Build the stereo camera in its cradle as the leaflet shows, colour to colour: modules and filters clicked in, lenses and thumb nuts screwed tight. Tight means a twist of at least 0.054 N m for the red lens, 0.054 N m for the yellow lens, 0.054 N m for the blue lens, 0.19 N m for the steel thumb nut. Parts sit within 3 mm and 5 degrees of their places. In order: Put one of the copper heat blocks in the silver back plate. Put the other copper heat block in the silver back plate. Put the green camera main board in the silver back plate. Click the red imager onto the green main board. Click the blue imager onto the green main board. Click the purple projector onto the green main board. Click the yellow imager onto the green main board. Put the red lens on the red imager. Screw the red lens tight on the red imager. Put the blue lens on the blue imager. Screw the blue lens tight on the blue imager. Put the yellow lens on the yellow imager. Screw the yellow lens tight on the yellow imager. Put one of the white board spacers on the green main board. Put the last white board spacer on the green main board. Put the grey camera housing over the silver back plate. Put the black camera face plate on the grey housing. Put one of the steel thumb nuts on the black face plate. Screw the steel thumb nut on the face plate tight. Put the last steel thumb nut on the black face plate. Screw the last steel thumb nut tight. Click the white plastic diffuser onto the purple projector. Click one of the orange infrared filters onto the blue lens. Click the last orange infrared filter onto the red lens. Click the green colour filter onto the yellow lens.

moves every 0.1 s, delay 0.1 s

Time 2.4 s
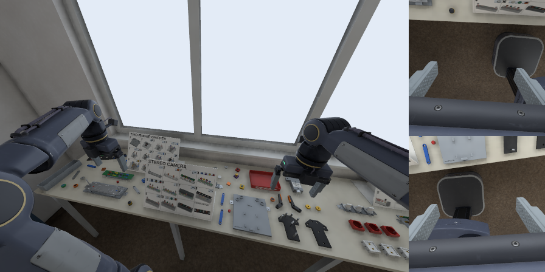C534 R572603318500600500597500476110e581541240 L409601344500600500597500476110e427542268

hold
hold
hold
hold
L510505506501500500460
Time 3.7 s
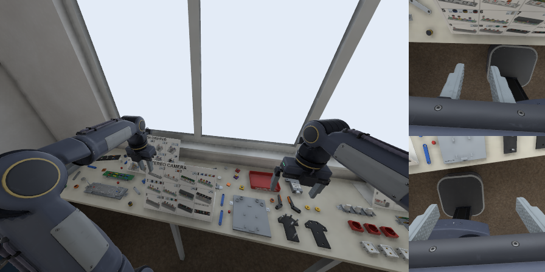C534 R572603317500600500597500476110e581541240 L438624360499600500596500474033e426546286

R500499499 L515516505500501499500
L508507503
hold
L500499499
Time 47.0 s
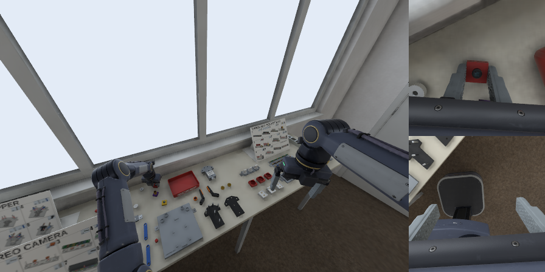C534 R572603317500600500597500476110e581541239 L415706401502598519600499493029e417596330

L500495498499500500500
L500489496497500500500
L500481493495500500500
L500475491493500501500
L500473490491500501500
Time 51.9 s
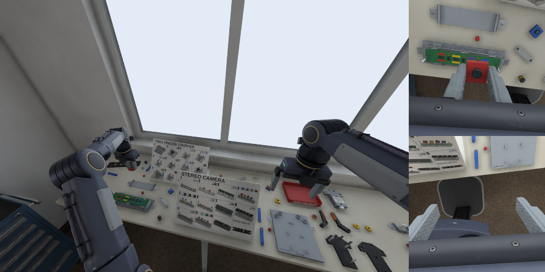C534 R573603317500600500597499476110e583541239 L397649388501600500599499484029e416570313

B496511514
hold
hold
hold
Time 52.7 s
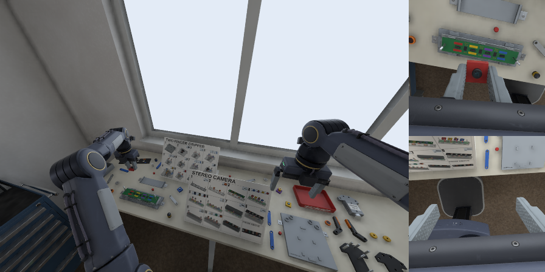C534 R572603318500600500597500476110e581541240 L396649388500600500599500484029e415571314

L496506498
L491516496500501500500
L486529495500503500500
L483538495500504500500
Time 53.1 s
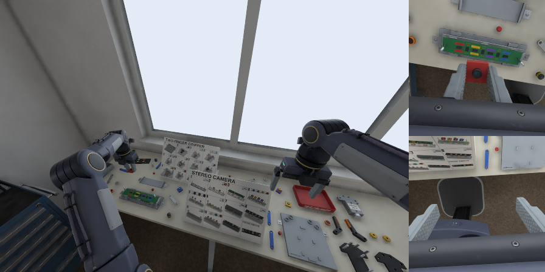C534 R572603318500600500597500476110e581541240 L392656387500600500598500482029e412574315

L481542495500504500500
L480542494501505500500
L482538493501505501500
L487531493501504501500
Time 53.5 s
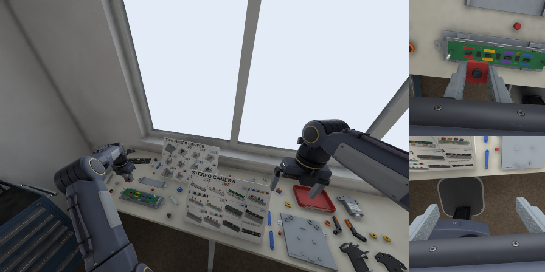C534 R572603318500600500597500476110e581541239 L384675385500600500597500475029e407583317

L493522495500503500500
L497514497
L499507498
hold
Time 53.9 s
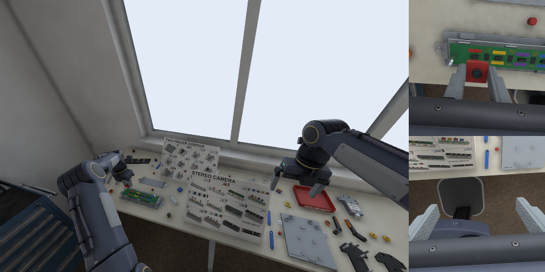C534 R572603318500600500597500476110e581541239 L382682384501600500596499473029e405587318

hold
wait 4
L500499498
hold
hold
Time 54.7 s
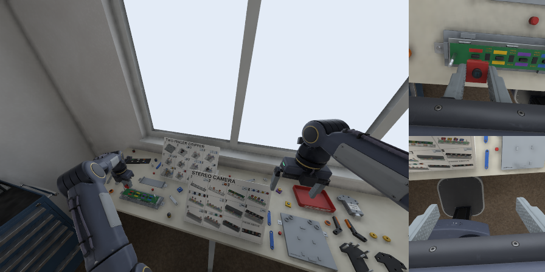C534 R572603318500600500597500476110e581541240 L381683383500600500596499473029e405587318

hold
L501505499503500500500
L500513499507500499500
L499520498511500497500
L499523498512500496500
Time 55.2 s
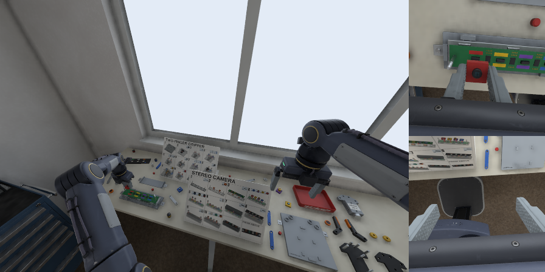C534 R572603318500600500597500476110e581541240 L381687383502600506596500473029e402587316

L500521498510500497500
L500517498506500499500
L500512499503500500500
L501509499
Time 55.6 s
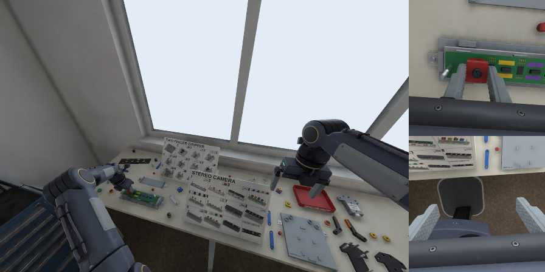C534 R572603318500600500597500476110e581541240 L381696383505598518596500473029e398590314

L501506499
L500505498
L500503499
hold
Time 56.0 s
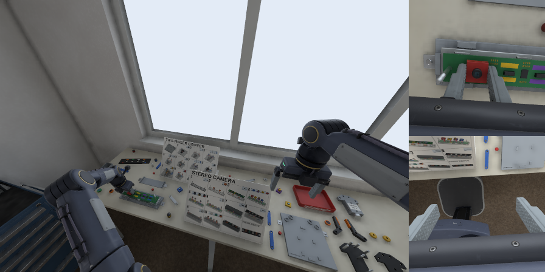C534 R572603318500600500597500476110e581541240 L381698383506598519596500473029e398592314

hold
L500501499
L500499499
L501497499
L501496499
hold
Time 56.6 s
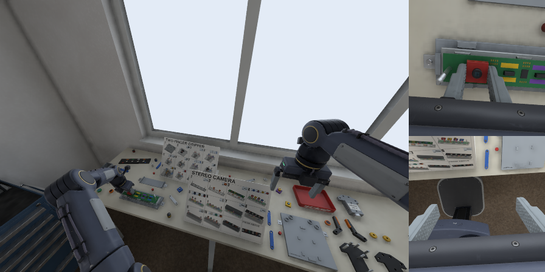C534 R572603318500600500597500476110e581541240 L381698383505598519596500473029e398591314

hold
hold
L500501499
L500504499
hold
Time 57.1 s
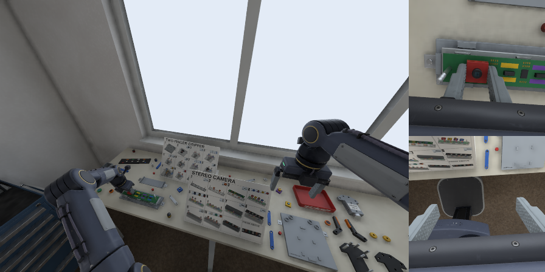C534 R572603318500600500597500476110e581541240 L381698383506598519596500473029e398592314

hold
hold
L501502498500500500515
L501502498500500500511
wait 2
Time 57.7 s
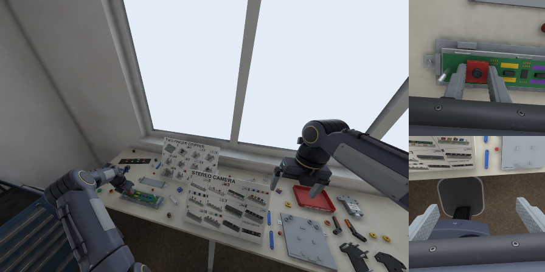C534 R572603318500600500597500476110e581541240 L381698383506598519596500473029e398592314

hold
hold
L500494498496500502500
L500483496488500504500
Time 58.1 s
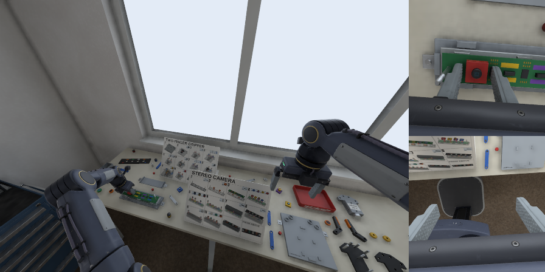C534 R572603318500600500597500476110e581541240 L381699383506598518596499473040e399592315

L503477497486500504500
L507479499490500503500
L518484503494502502500
L536488509497504501500
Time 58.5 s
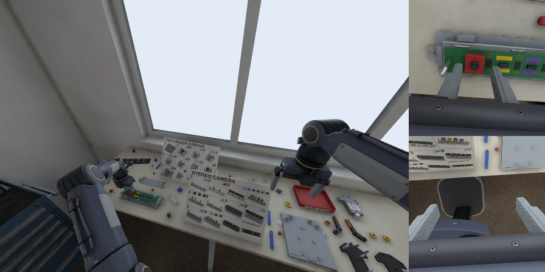C534 R572603318500600500597500476110e581541240 L383691382500600502596500472040e406589320

L550491514499505500500
L557492516500506500500
L559493515500507500500e521494511
L559493514500508500500
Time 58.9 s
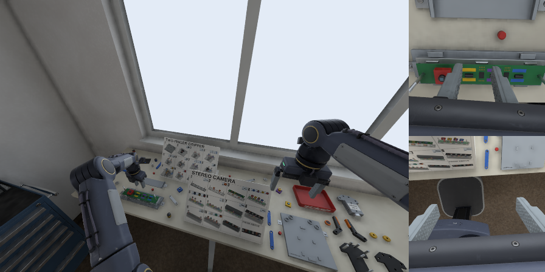C534 R572603318500600500597500476110e581541240 L404687389500600500593500464040e415585324

L560493512500510500500
L561494509500512500500
L559496505500513500500
L560499502500516499500
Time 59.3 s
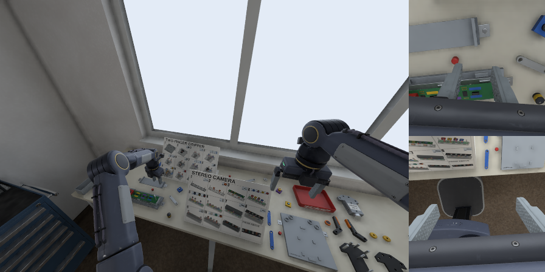C534 R572603317500600500597500476110e581541239 L430685393500600500586500450040e426583329

L557503500500517499500
L549506497500516500500
L536506497501513500500
L524506498501509500500
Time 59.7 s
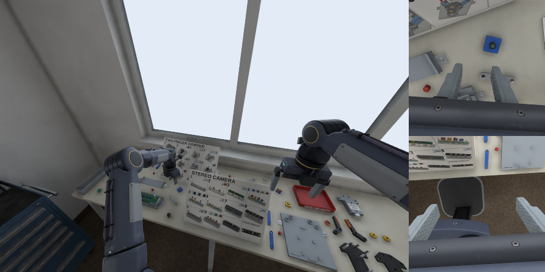C534 R572603317500600500597500476110e581541239 L453687393500600500572500430040e435583332

L514506498500504500500
L506502499
hold
hold
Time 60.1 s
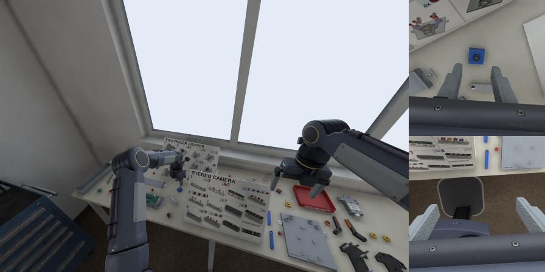C534 R572603317500600500597500476110e581541239 L459689393500600500568500426040e437584333

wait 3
L499500499
hold
L499500499
hold
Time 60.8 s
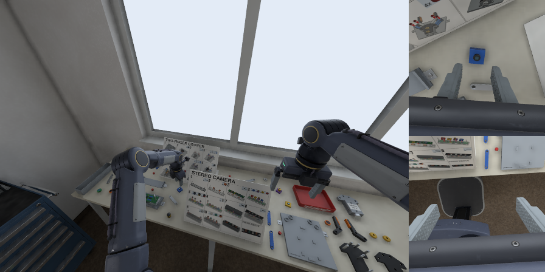C534 R572603317500600500597500476110e581541239 L458689393500600500568500426040e437584333

hold
L500510499500501500500
L499522498
L498531497
L499532498
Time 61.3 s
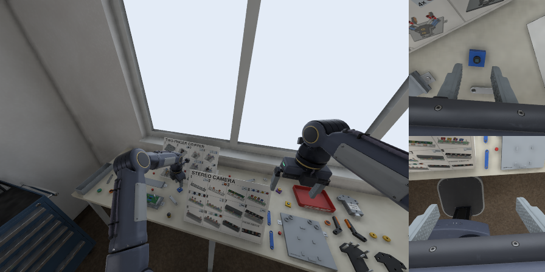C534 R572603317500600500597500476110e581541239 L458696393500600500567500426040e437589335

L500526498
L500518499
L500509499
hold
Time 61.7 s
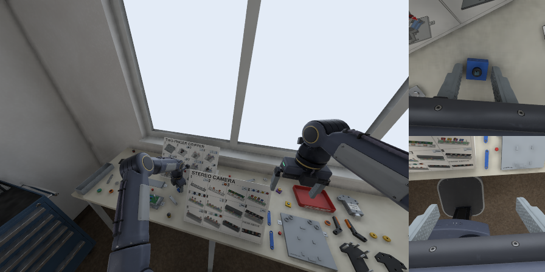C534 R572603317500600500597500476110e581541239 L458706392500600500567500426040e438595338

hold
hold
L500499499500501500460
hold
hold
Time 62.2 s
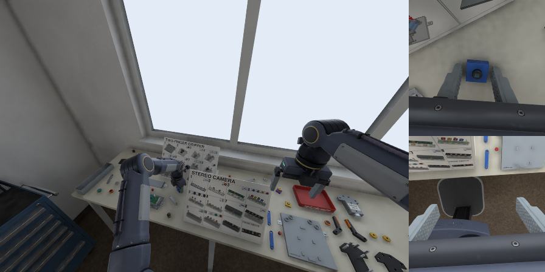C534 R572603317500600500597500476110e581541239 L458706392500600500567500425040e438595338

hold
hold
hold
L500498499
L500489499
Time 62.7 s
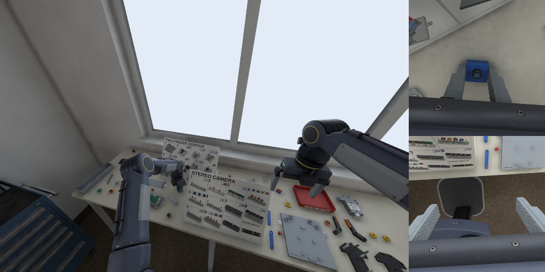C534 R572603317500600500597500476110e581541239 L458706392500600500566500425029e438595338

L500478499
L501468499
L501463499
L500469499
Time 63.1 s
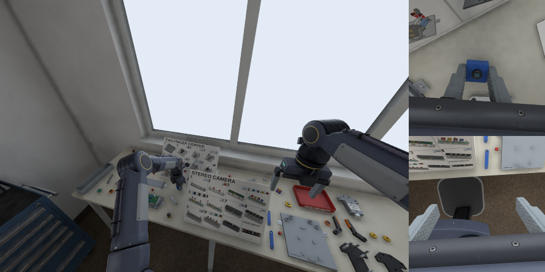C534 R572603317500600500597500476110e581541239 L458696392500600500567500425029e437587334

L500479500
L500490500
hold
hold
